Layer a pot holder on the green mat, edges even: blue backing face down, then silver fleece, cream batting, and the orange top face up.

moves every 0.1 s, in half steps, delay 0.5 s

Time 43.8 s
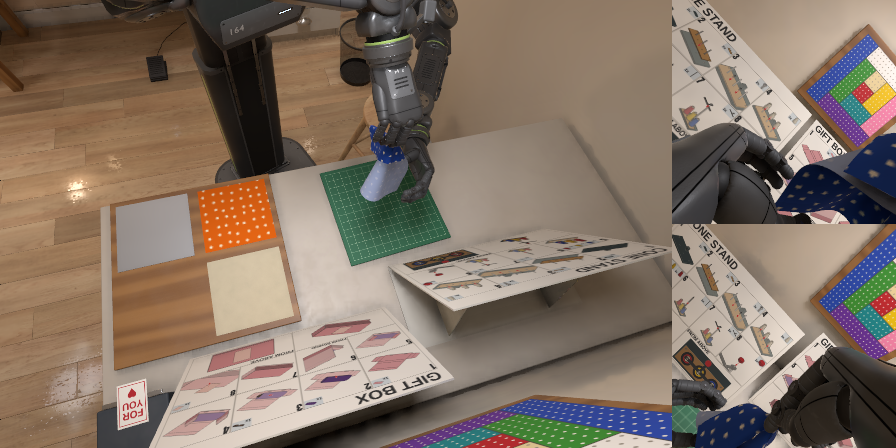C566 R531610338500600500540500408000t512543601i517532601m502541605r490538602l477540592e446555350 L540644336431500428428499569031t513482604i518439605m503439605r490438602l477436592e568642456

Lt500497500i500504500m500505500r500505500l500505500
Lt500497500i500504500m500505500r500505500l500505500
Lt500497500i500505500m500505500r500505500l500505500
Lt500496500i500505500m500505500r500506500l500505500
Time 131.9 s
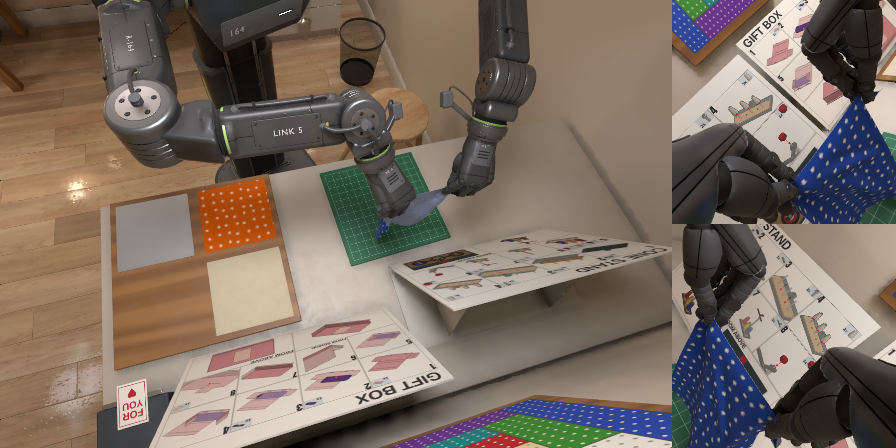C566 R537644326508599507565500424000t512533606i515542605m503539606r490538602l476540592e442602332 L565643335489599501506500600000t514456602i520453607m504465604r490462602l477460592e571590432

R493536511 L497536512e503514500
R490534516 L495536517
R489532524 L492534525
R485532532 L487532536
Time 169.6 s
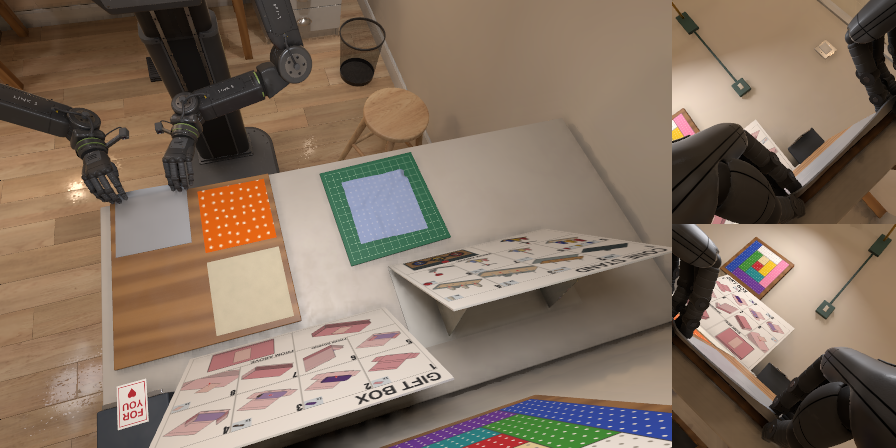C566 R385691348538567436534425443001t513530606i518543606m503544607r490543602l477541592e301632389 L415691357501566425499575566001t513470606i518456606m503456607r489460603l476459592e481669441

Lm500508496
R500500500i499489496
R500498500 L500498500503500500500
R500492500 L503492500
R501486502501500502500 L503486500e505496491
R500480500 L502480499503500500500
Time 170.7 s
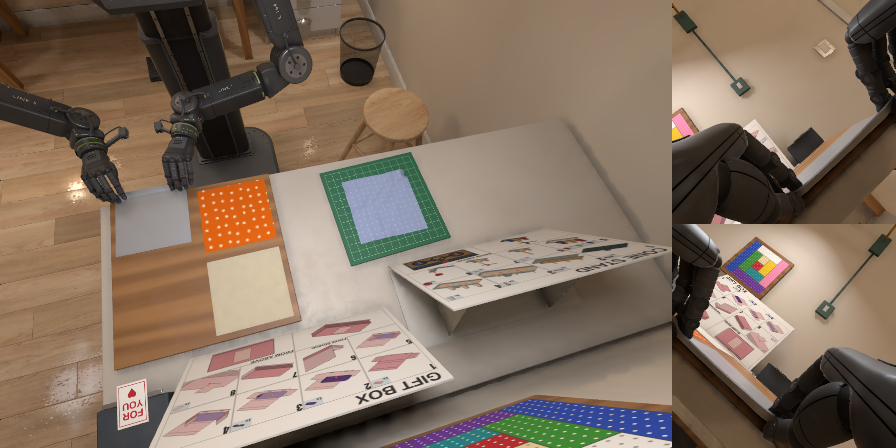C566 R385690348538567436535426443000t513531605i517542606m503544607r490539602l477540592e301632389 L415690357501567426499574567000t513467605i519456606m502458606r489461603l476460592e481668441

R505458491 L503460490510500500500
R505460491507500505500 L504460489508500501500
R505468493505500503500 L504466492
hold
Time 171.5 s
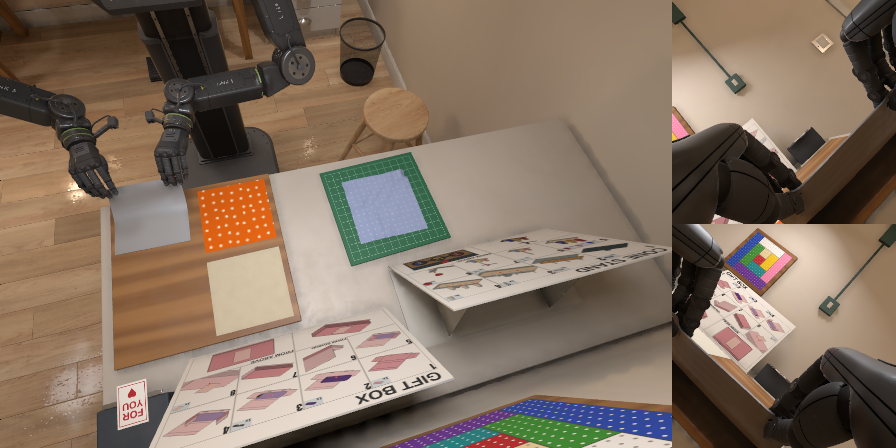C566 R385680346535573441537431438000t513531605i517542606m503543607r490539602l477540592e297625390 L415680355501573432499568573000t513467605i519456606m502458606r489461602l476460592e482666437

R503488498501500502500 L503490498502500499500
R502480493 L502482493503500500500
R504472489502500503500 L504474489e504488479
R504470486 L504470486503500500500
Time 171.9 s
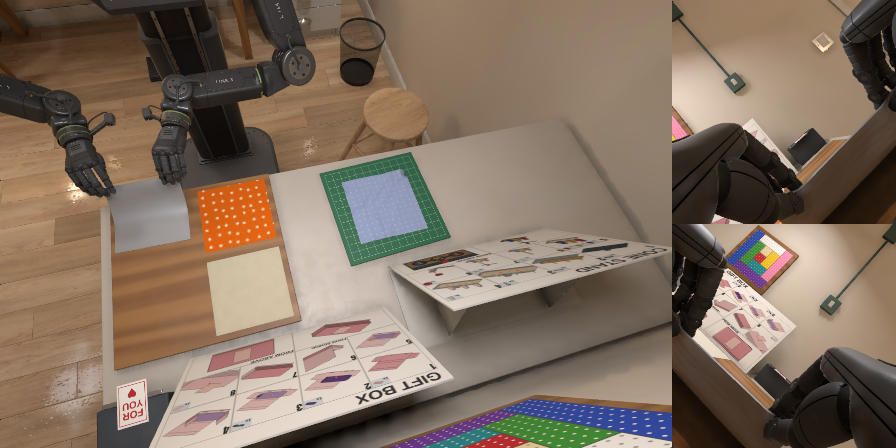C566 R386678345535574442538433436000t513531605i517542606m503543607r490539602l477540592e296623390 L415678354500574432499568574000t513467605i519456606m502458606r489461602l476460592e483666436

R506466485504500502500 L506468485504500499500
R506464482504500502500 L506464482504500499500e493494485
R507462479 L507462479506500501500e487502493
R508460478504500502500 L507460477506500501500
R510460477504500502500 L510460477
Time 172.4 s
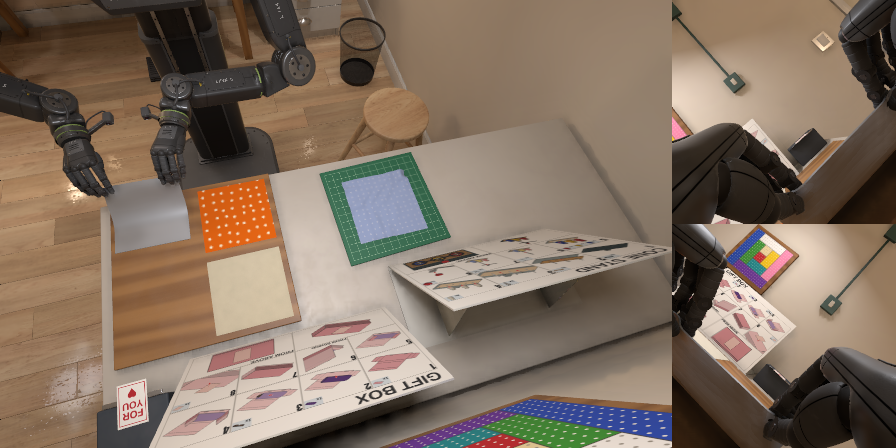C566 R386676344534575443538433436000t513531605i517542606m503543607r490539602l477540592e296622390 L416676353501574433499567574000t513467605i519456606m502458606r489461602l476460592e483665435

R512458473505500503500e504474486 L511458476506500501500
R513456472 L512456473
R515454468504500505500 L513454469506500501500
R517450466505500503500 L515454465506500501500
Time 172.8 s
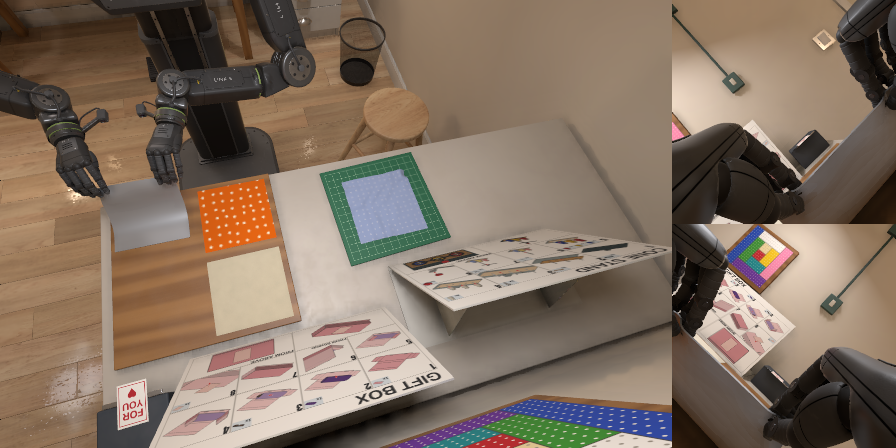C566 R386670341533576444539435435000t513531605i517542606m503543607r490539602l477540592e295619389 L416671350501576435499565576000t513467605i519456606m502458606r489461602l476460592e482664432

R517448463505500503500t501517494 L518450462506500501500
R520448461505500503500 L519450459506500501500
R520448458505500503500 L519450457506500501500
R523452456 L522452454506500501500
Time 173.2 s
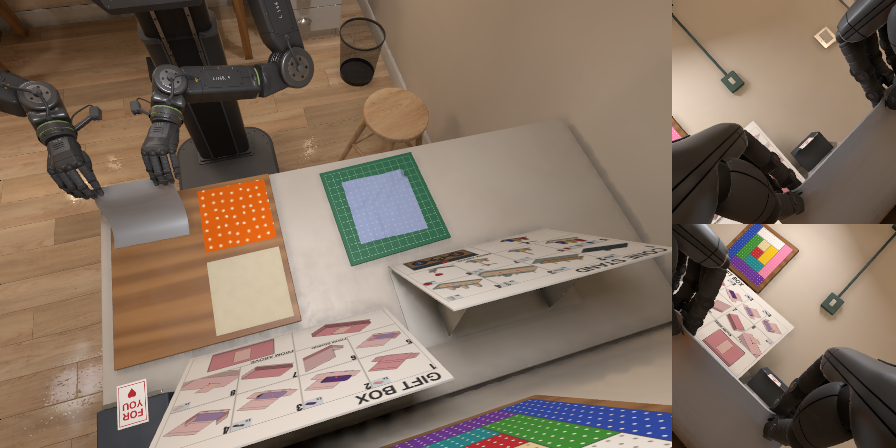C566 R388664337532578446540438433000t513531605i517542606m503543606r490539602l477540592e295616387 L418665346500578438499562578000t513467605i519456606m502458606r489461602l476460592e481662429

R525456454505500503500e525472470 L525456452506500501500
R528462455 L529462453504500499500
R535468457504500502500 L533468455504500499500
R545474464502500503500 L546472461504500499500
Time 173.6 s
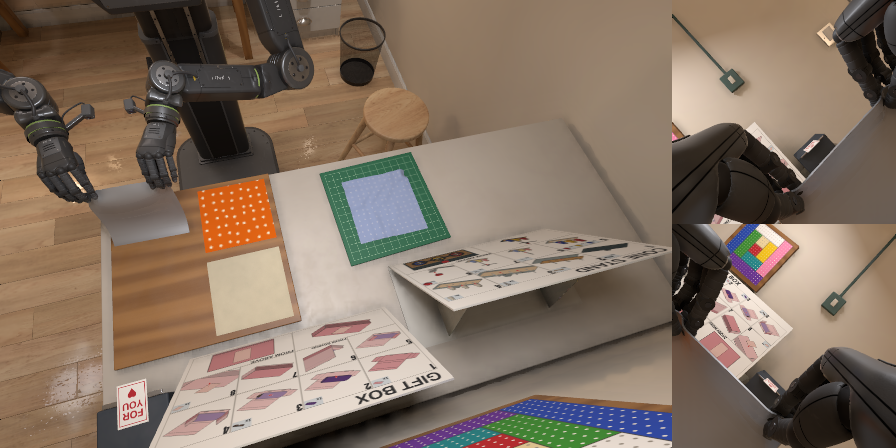C566 R390657331531580449541440431000t513532605i517542606m503542606r490539602l477540592e297612385 L420657339500580440499560580000t513467605i519456606m502458606r489461602l476460592e482659423

R559478471502500503500 L559478468e534472485
R574480477502500503500e567490449 L574480477503500500500
R587482484 L587482484503500500500
R598484491501500502500 L598486491
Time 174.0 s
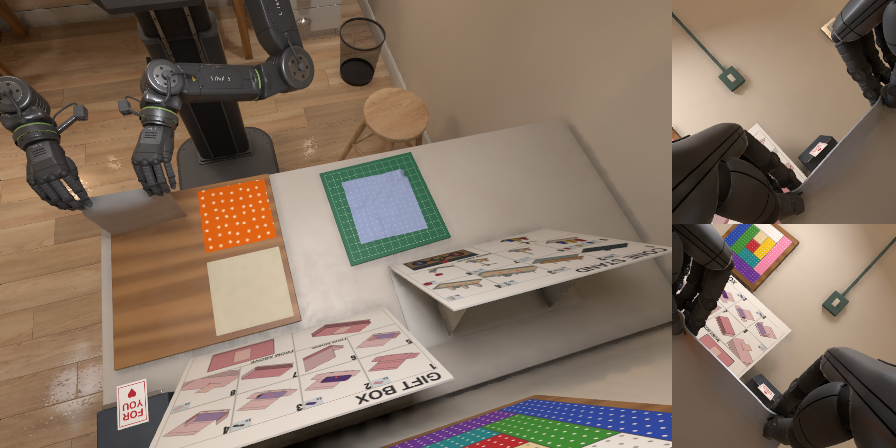C566 R394650323529582451542443429000t513532605i517542606m503542606r490539602l477540592e300608380 L423651332500582443499557582000t513467605i519456606m502458606r489461602l476460592e482654417

R604486499501500502500e593494449 L604488496503500500500
R605488503 L608490501
R605492506 L608490504
R599494505500500500500 L602492506
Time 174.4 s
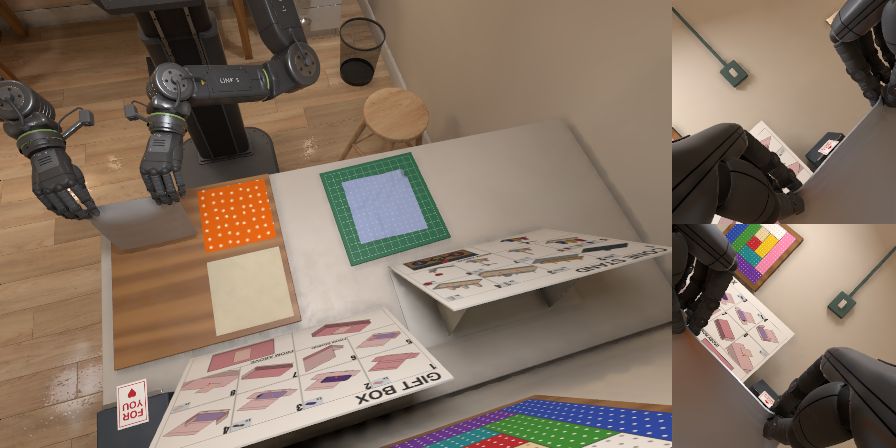C566 R402647318528584453543445428000t513532605i517542606m503542606r490539602l477540592e308607374 L431647326501583445499555583000t513467605i519456606m502458606r489461602l476460592e486650415

R595494506e593500472 L595494506
R586496505500500500500 L587496507500498500500
R581498505 L582498506
R578498504 L580498508e543474535
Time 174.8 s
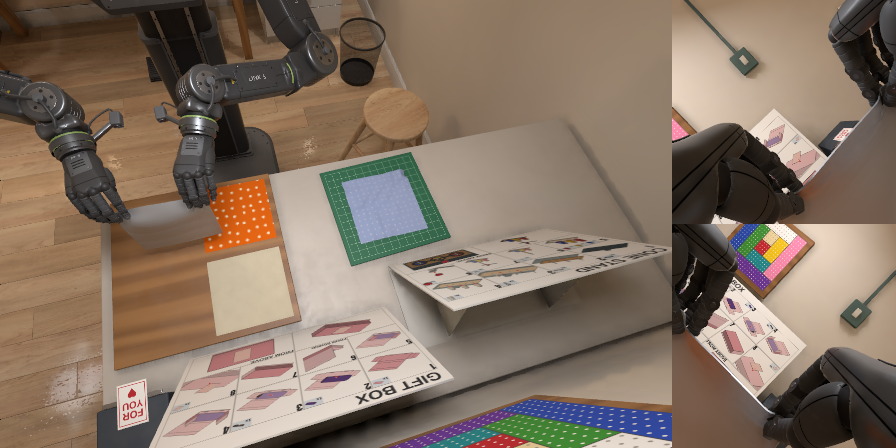C566 R417645316527584454544446428000t513532605i517542606m503542606r490539602l477540592e321606366 L447646324500584446499554584000t513467605i519456606m502458606r489461602l476460592e496646419

R576498506 L579498509
R575498507 L579498509
R572498509e572502497 L576498509
R569498509 L573498508t501484494
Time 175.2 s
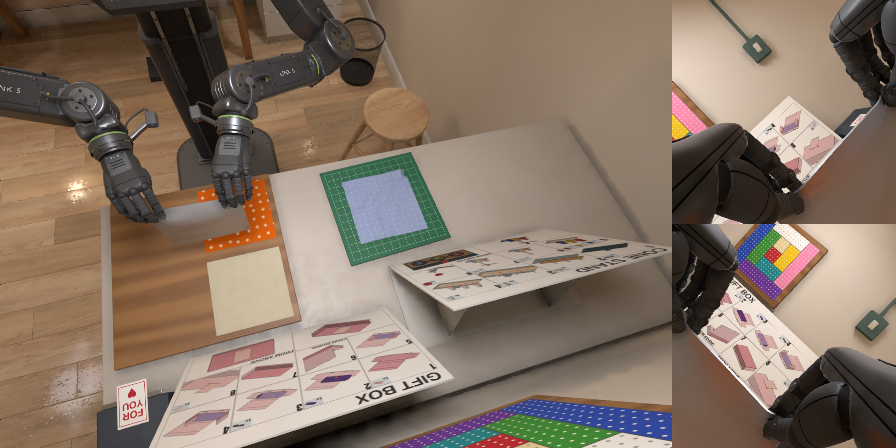C566 R432645317527585454544447428000t513532605i517542606m503542606r490539602l477540592e336606361 L462645325500584446499554584000t513467605i519456606m502458606r489461602l476460592e506643426

R566496512 L569498509
R562496510 L566498509
R559496509 L562498510
R553498509 L556496512
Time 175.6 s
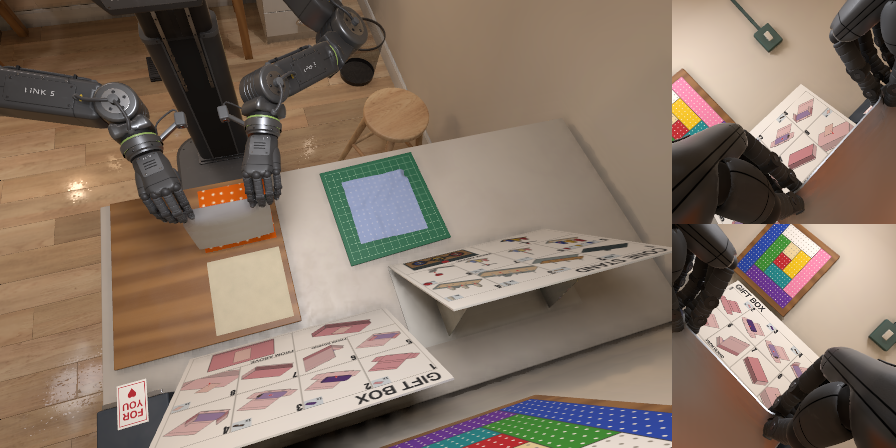C566 R445645317527585454544447427000t513532605i517542606m503542606r490539602l477540592e348607359 L475645326500585447498553585000t513467605i519456606m502458606r489461602l476460592e512639431

R549498510e555500508 L553496512
R544500511 L546496512
R540498512 L540498512
R527498509 L527498509
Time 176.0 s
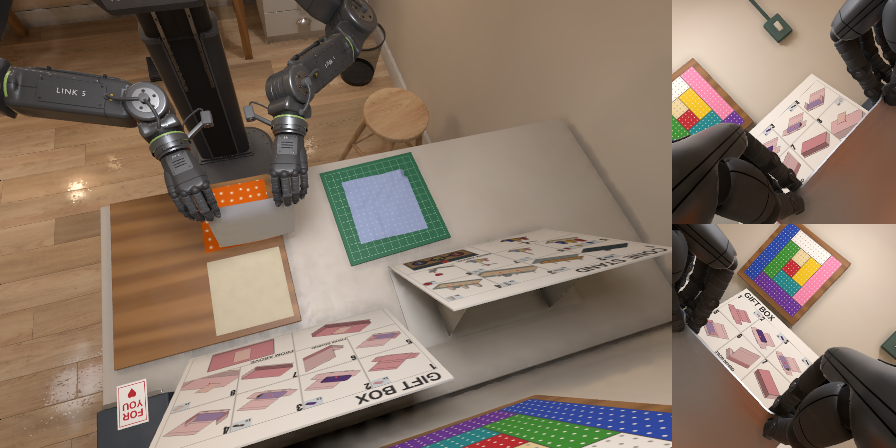C566 R456645318527585454544447427000t513532605i517542606m503542606r490539602l477540592e358607359 L486645327500584446498554584000t513467605i520456606m502458606r489461602l476460592e517636437

hold
hold
hold
hold
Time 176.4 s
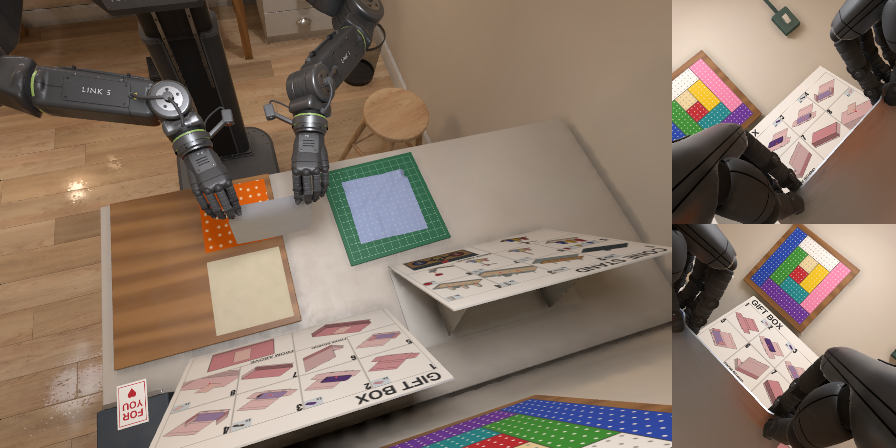C566 R465644320527585454544447427000t513532605i517542606m503542606r490539602l477540592e367608361 L495645328500584447498553584000t513467605i520456606m502458606r489461602l476460592e520633441

hold
R496498501
R493498501 L497498502
L496498501
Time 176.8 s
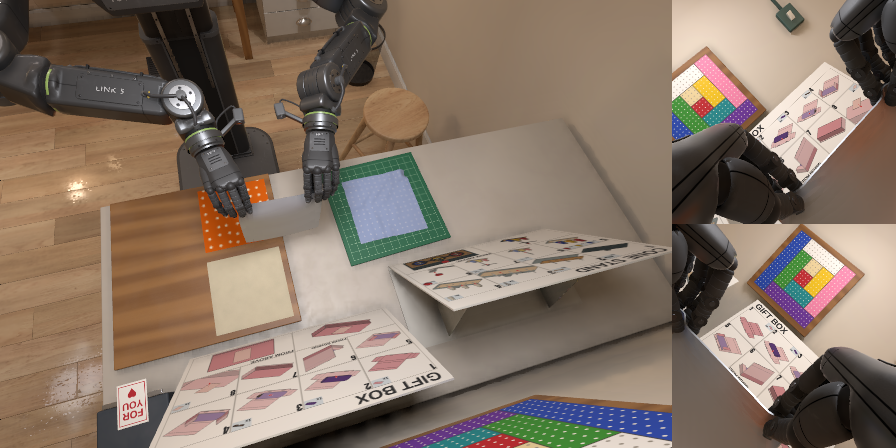C566 R469644321527585454544447428000t513532605i517542606m503542606r490539602l477540592e371608361 L498645329500584446498554584000t513467605i520456606m502458606r489461602l476460592e521631442

hold
hold
L497498502
hold
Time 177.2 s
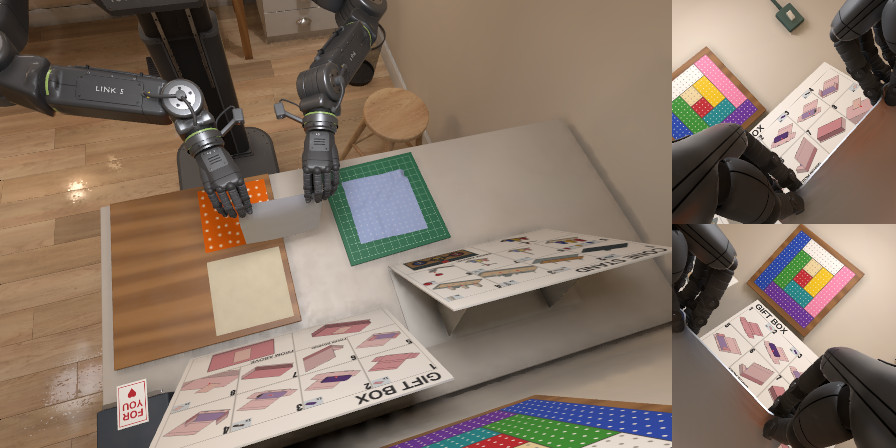C566 R469644321527585454544447428000t513532605i517542606m503542606r490539602l477540592e371608361 L498645329501584446498554584000t513467605i520456606m502458606r489461602l476460592e521631443

hold
hold
B500506500
B501516500
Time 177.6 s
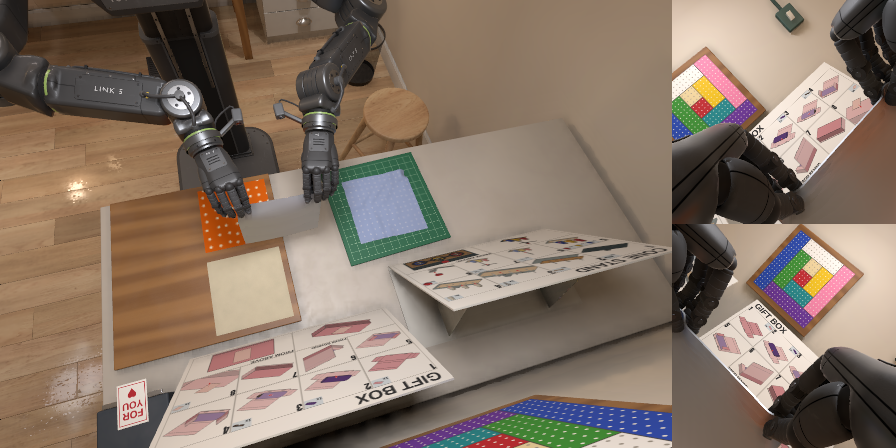C566 R468644320527585454544447428000t513532605i517542606m503542606r490539602l477540592e370608361 L498645329501584447498553584000t513467605i520456606m502458606r489461602l476460592e521631442

B502527500
B503537500
B504547500
B505554500
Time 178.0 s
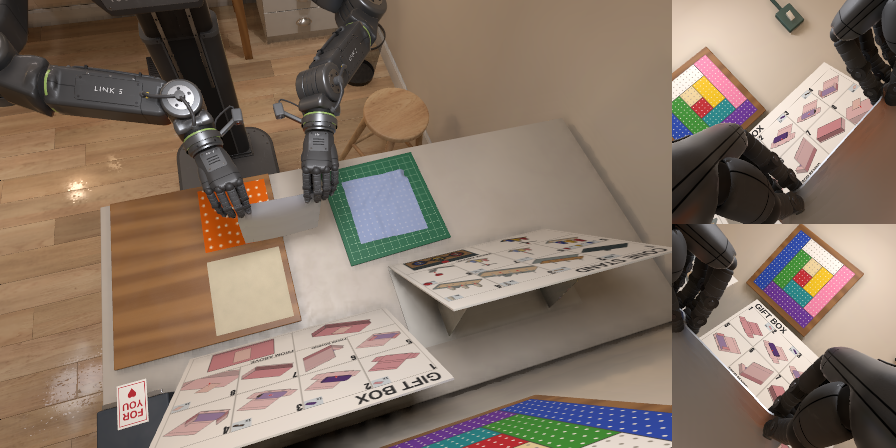C566 R468644320527585454544447428000t513532605i517542606m503542606r490539602l477540592e370608361 L498645329501584447498553584000t513467605i520456606m502458606r489461602l476460592e521632442

B505558499
B505560499
B505560500
B505557500
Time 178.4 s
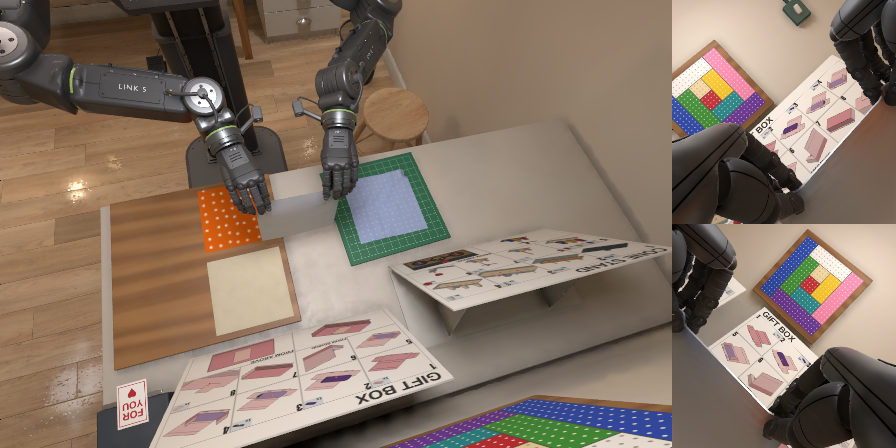C566 R477644322527584454543447428000t513532605i517542606m503542606r490539602l477540592e380608363 L507645331501585447498553585000t513467605i520456606m502458606r489461602l476460592e531632444

B504552500
B503546500
B503537500
B503527500
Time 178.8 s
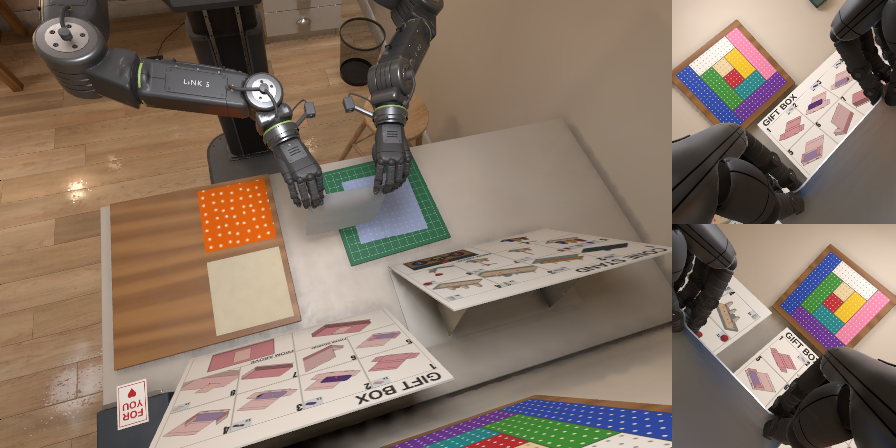C566 R504644327527585454543447427000t513532605i517542606m503542606r490539602l477540592e403608368 L534645336500584447498553584000t513467605i520456606m502458606r489461602l476460592e554632449

B501515500
hold
hold
hold
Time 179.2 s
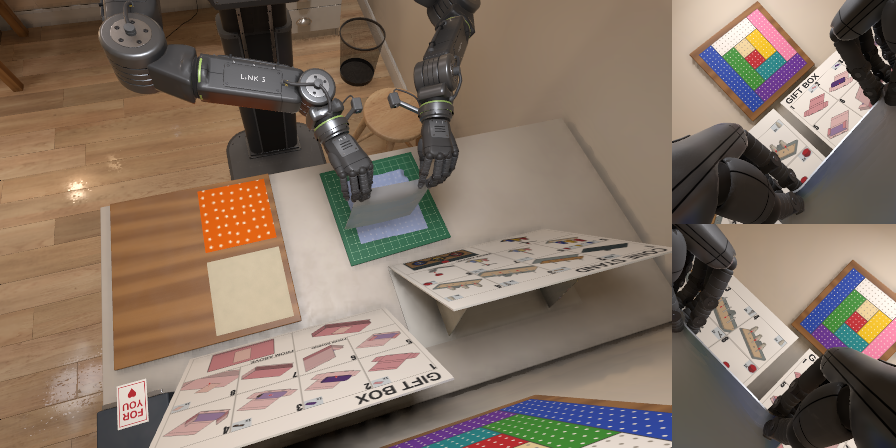C566 R525645331527585454544447427000t513532605i517542606m503542606r490539602l477540592e425608372 L555645340500584447498553584000t513467605i520456606m502458606r489461602l476460592e576632453

hold
hold
hold
hold
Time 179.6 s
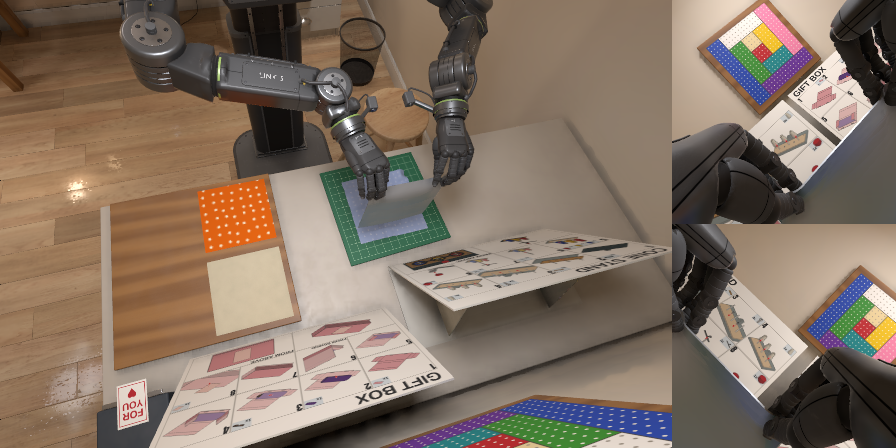C566 R530644332527585454543447427000t513532605i517542606m503542606r490539602l477540592e432608373 L560645341500584446498554584000t513467605i520456606m502458606r489461602l476460592e583632454

hold
R496498501
hold
hold
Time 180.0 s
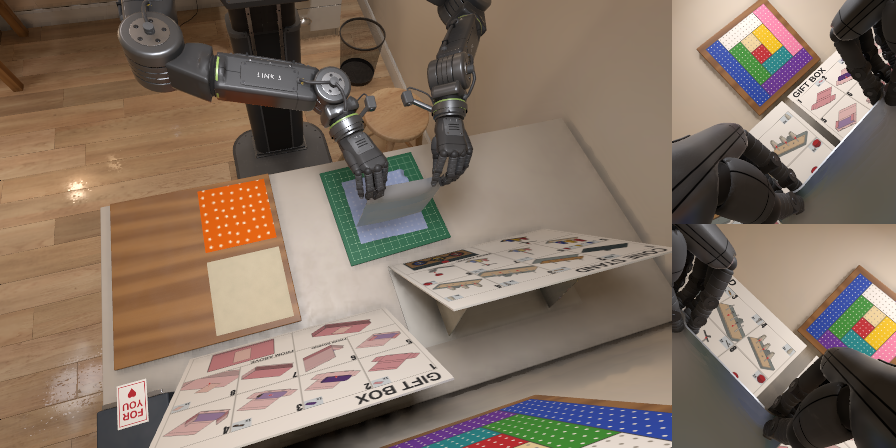C566 R530644332527585454544447427000t513532605i517542606m503542606r490539602l477540592e432608373 L560645341500584447498553584000t513467605i520456606m502458606r489461602l476460592e583631454

hold
R497498502
hold
hold
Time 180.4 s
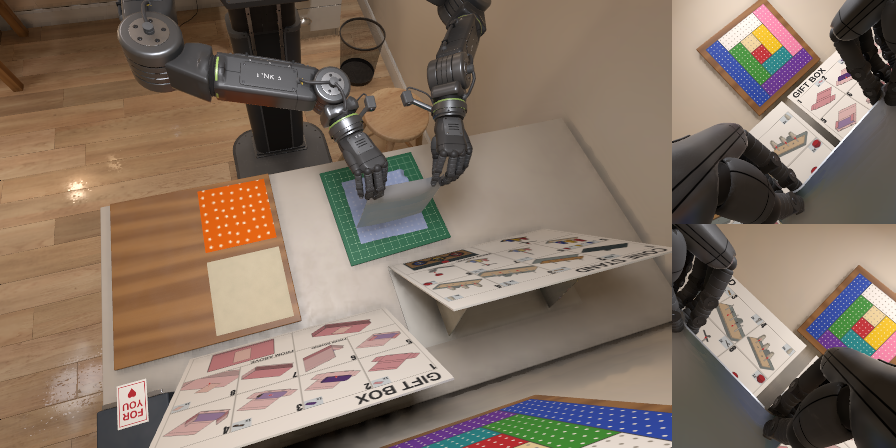C566 R530644332527585454543447427000t513532605i517542606m503542606r490539602l477540592e432608373 L560645341500584447498553584000t513467605i520456606m502458606r489461602l476460592e583632454

hold
hold
hold
hold
hold
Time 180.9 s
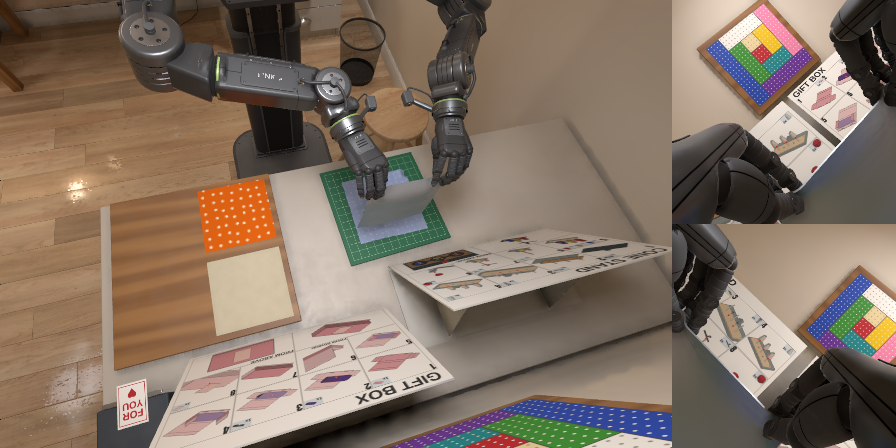C566 R530644332527585454543447427000t513532605i517542606m503542606r490539602l477540592e432608373 L560645341500584447498553584000t513467605i520456606m502458606r489461602l476460592e583632454

R500502497 L500502497
R504506492 L504504492
R506512485 L506508488
R508514484 L508508484
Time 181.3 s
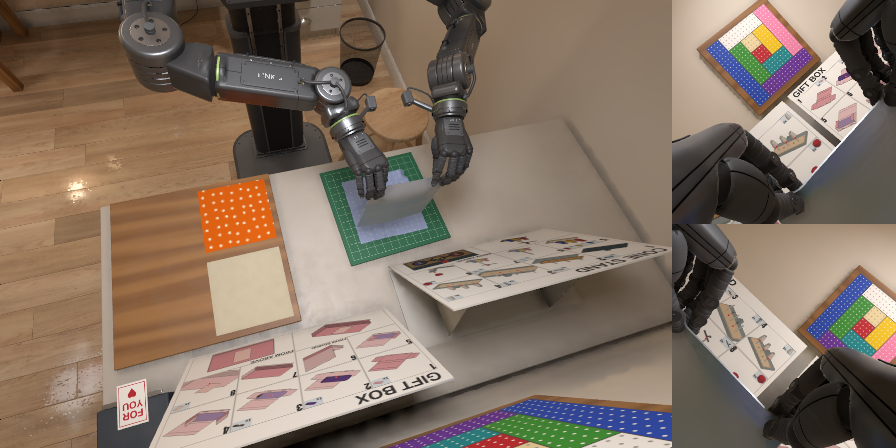C566 R530644332527585454543447427000t513532605i517542606m503542606r490539602l477540592e432608373 L560645341500584447498553584000t513467605i520456606m502458606r489461602l476460592e583632454

R508516484 L508510484
R508516484 L507510487
R506516485 L506512488
R506516488 L507514489
R505518491 L505516491
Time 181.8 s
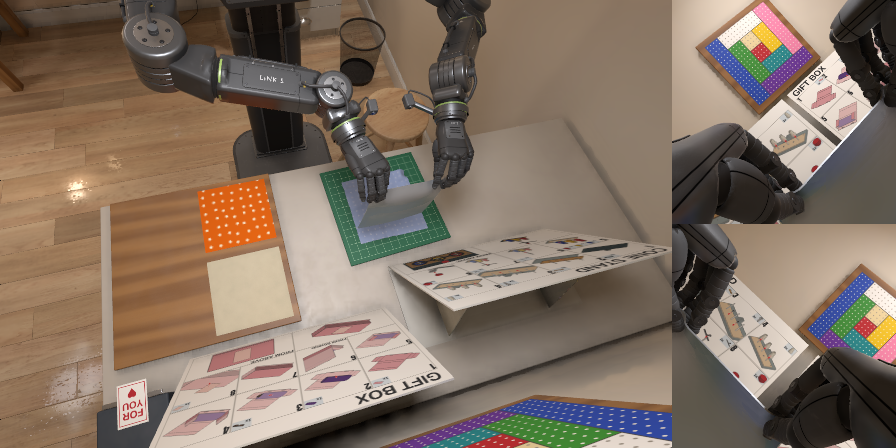C566 R531646331527585454543447427000t513532605i517542606m503542606r490539602l477540592e433609374 L561646339500585447498553585000t513467605i520456606m502458606r489461602l476460592e583632453

R502518493 L503516495
R500518497 L499518498
R497518502 L497518502
R497518505 L495518504
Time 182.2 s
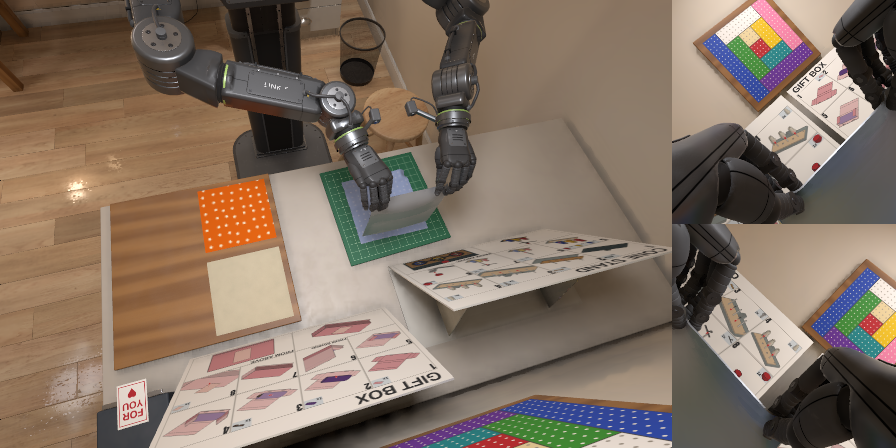C566 R533649328527585454544447427000t513532605i517542606m503542606r490539602l477540592e435610375 L562648337500585447499553585000t513467605i520456606m502458606r489461602l476460592e582632452

R495518509 L495518507
R493516513 L494516512
R491514520e494506499 L492514522
R488512530499500498500 L489510532499500498500
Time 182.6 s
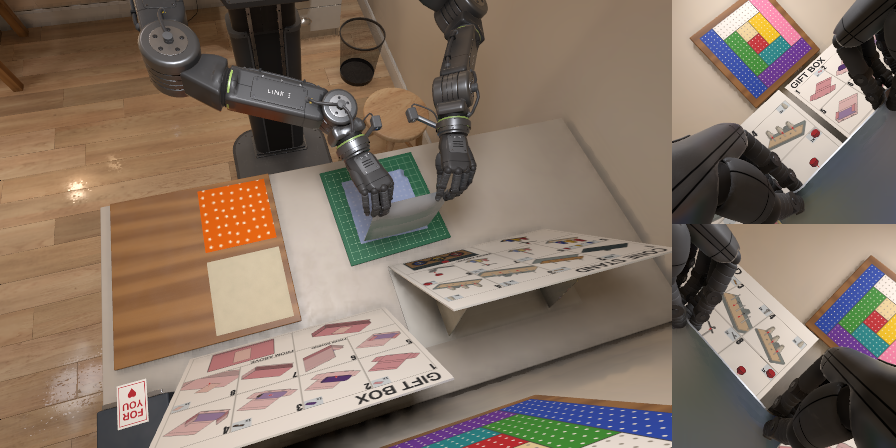C566 R534652327527585454543447427000t513532605i517542606m503542606r490539602l477540592e437612375 L563651336500585447498553585000t513467605i519456606m502458606r489461602l476460592e581633451

R486510537 L487510538
R485510542 L487510544
R485510542499500498500 L487510544497500500500
R487514541 L487514544
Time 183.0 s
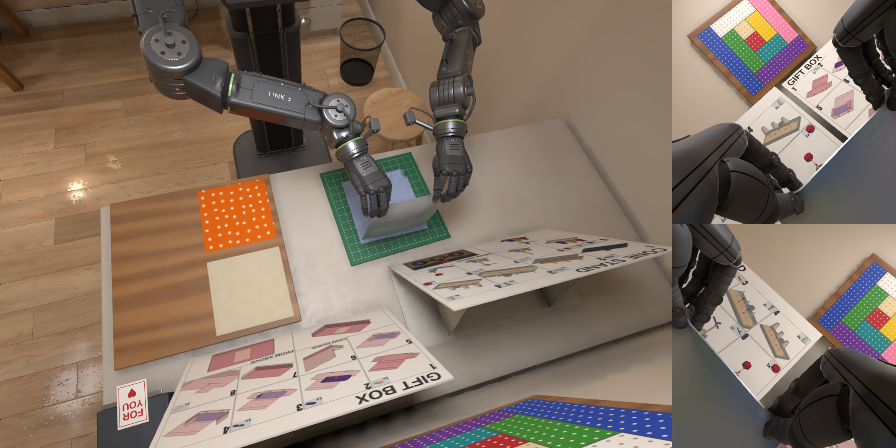C566 R533655328527585454544447427000t513532605i517542606m503542606r490539602l477540592e437615376 L563654336500584446498554584000t513467605i519456606m502458606r489461602l476460592e581635452

R487518538499500498500e491512502 L487518541497500500500
R487522536 L487522538497500500500
R488522533499500498500 L487524536
R488522530497500500500 L488526533497500500500
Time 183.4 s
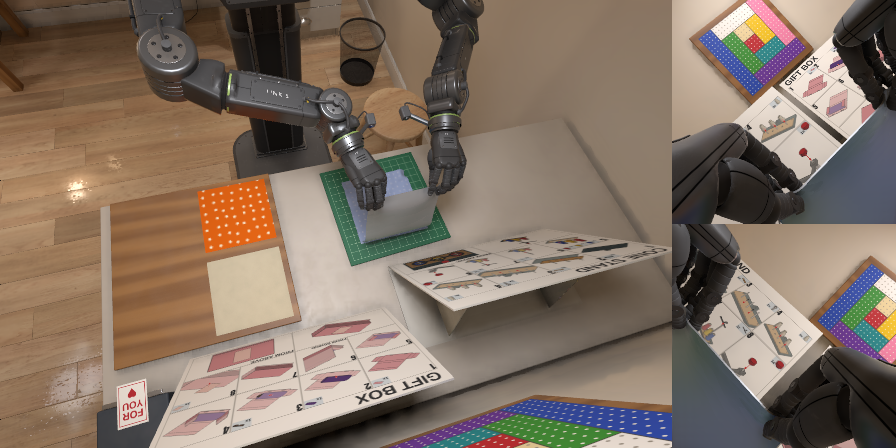C566 R532657333528584453543446428000t513532605i517542606m503542606r490539602l477540592e435616375 L561656342501584446499554584000t513467605i519456606m502458606r489461602l476460592e582636456

R488522530 L490524529
R490520526496500498500 L490522526497500500500
R492522525 L492520525
R492520522 L495520522
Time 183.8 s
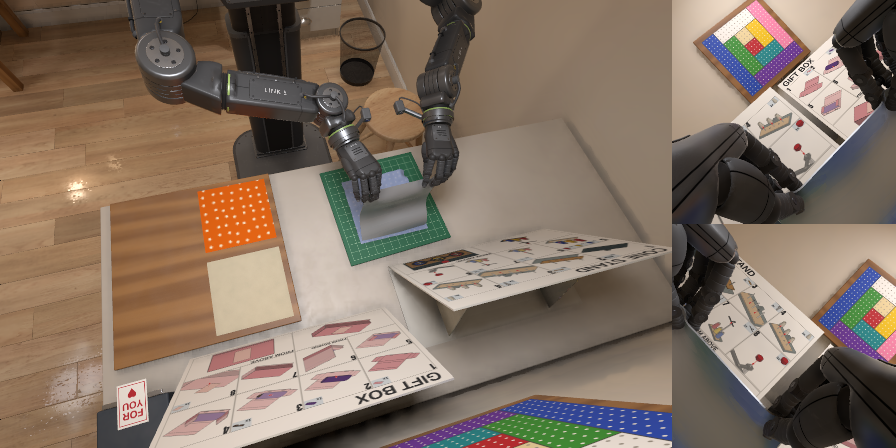C566 R530659339528584453543445428000t513532605i517542606m503542606r490539602l477540592e433618375 L559659348501583444499556583000t513467605i519456606m502458606r489461602l476460592e582638463

R493520521 L495520519
R494518518 L495518517497500500500
R493516513499500498500e501508502 L494516515
R493510511
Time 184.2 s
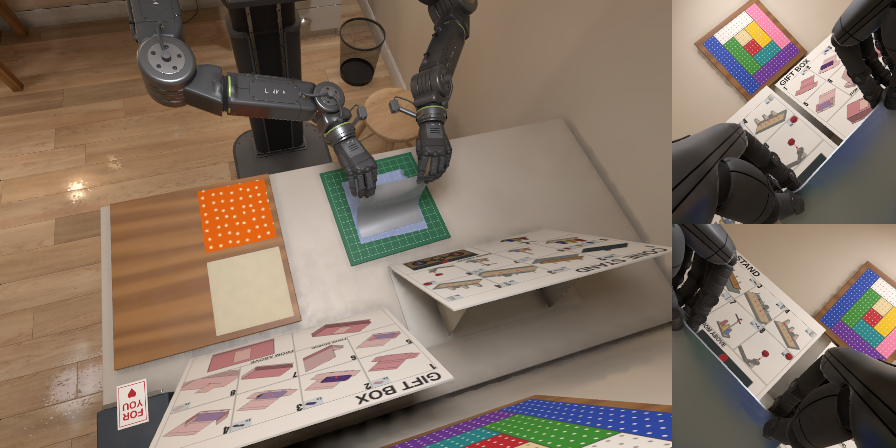C566 R529663343529583451542444429000t513532605i517542606m503542606r490539602l477540592e432621376 L558662353501582443499557582000t513467605i519456606m502458606r489461602l476460592e581640467

hold
hold
hold
R497502500 L498502501
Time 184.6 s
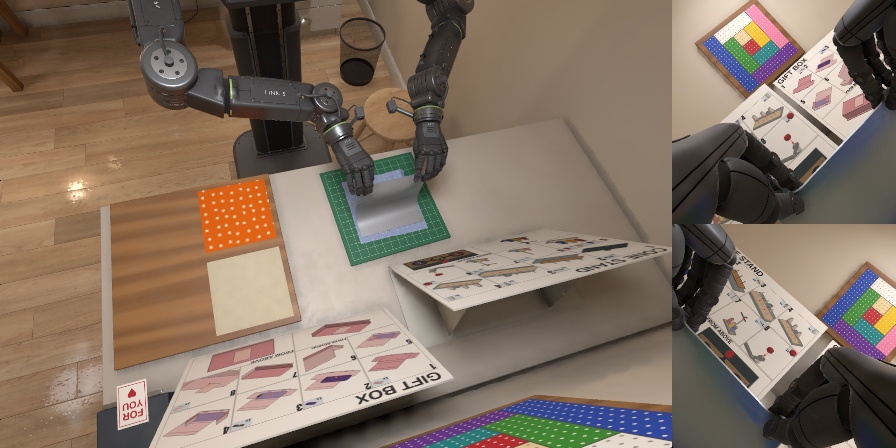C566 R528666346529582451542443429000t513532605i517542606m503542606r490539602l477540592e432623377 L558666355501582443499557582000t513467605i519456606m502458606r489461602l476460592e581642470

R497506500 L497508502
R498512501 L497512502
R497516502499500498500 L497514502
R497518502 L497516502497500500500
R495518504497500500500 L497518505
